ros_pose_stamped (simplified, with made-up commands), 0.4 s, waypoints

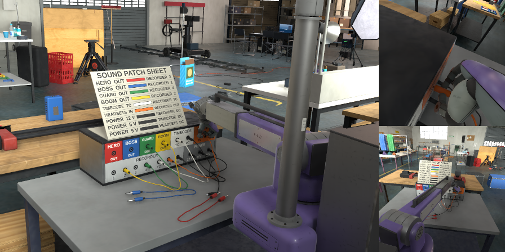R 869 -178 128, 34 19 -92, 17 -98 -14, 0, tips 15 37 104, 19 57 103, 7 32 71, -8 28 65, -17 31 57. Base. Camera -733 906 751, 81 -51 -28, -52 -85 4
pose: {position: {x: 0.8691, y: -0.1781, z: 0.1278}, orientation: {x: -0.978, y: -0.070, z: -0.179, w: 0.084}}
gripper: {position: 0.0000}
thumb: {thumb_x: 0.0153, thumb_y: 0.0369, thumb_z: 0.1039}
index: {index_x: 0.0191, index_y: 0.0571, index_z: 0.1031}
middle: {middle_x: 0.0069, middle_y: 0.0320, middle_z: 0.0710}
ring: {ring_x: -0.0077, ring_y: 0.0282, ring_z: 0.0646}
little: {little_x: -0.0169, little_y: 0.0311, little_z: 0.0567}
base: {forward: 0.0000, left: 0.0000, turn_left: 0.000}

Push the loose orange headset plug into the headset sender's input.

pose: {position: {x: 0.8784, y: -0.1758, z: 0.1285}, orientation: {x: -0.978, y: -0.073, z: -0.178, w: 0.084}}
thumb: {thumb_x: 0.0198, thumb_y: 0.0544, thumb_z: 0.0919}
index: {index_x: 0.0234, index_y: 0.0400, index_z: 0.0910}
middle: {middle_x: 0.0069, middle_y: 0.0327, middle_z: 0.0698}
ring: {ring_x: -0.0086, ring_y: 0.0290, ring_z: 0.0631}
little: {little_x: -0.0165, little_y: 0.0312, little_z: 0.0569}
base: {forward: 0.0002, left: 0.0001, turn_left: 0.000}
